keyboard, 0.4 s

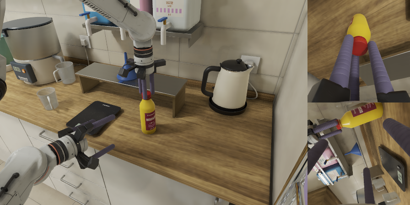R -183 455 519, 58 21 78, 29 85 -45, 116. L -45 409 665, 0 100 1, -78 -1 62, 34. Camera 599, -2 56 83, 100 4 0

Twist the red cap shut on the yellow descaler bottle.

L> f1 w1 z26
